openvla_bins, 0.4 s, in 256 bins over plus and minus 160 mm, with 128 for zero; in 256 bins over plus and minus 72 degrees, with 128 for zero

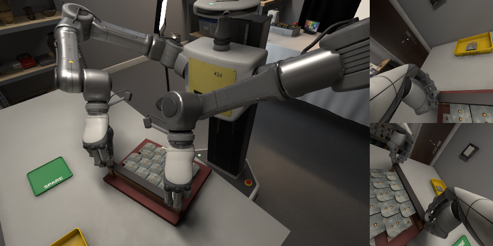R -238 110 660, 3 77 63, -3 63 -77, 18, tips 16 33 134, 26 68 136, 7 66 135, -11 47 61. L -24 189 550, 2 77 64, 3 -64 77, 18, tips 16 -34 134, 26 -68 135, 7 -67 134, -11 -46 61. Base. Camera 589, -4 -77 -64

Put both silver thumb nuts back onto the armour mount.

138 128 120 129 128 128 8 128 128 128 128 128 128 128 128 128 128 127 129 128 127 126 128 128 128 8 128 127 127 128 128 128 128 128 128 128 128 128 128 128 128
